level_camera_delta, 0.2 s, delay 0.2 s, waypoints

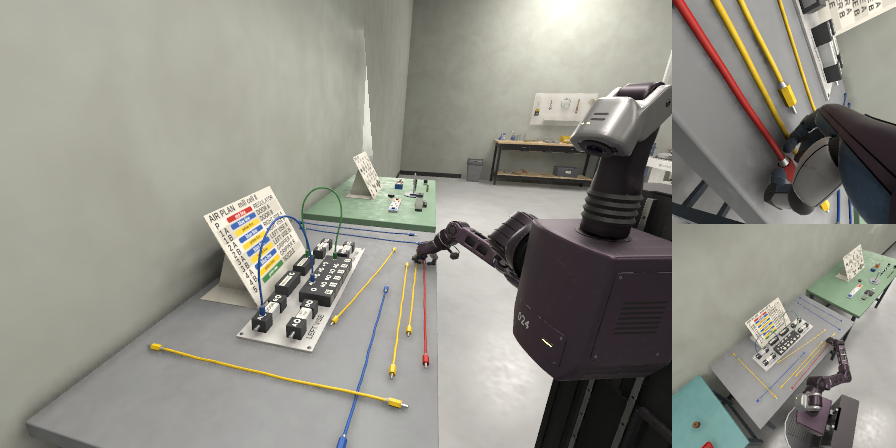R 344 540 1167, 10 91 40, -97 0 23, 10, tips 14 23 91, 14 56 92, 5 37 62, -8 34 55, -18 33 50. Base. Camera 541, 1 31 95, 100 -2 0

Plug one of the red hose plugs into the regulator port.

R500501500499499500492t501504500i501492500m500500500r500500499l500499499 B500500499
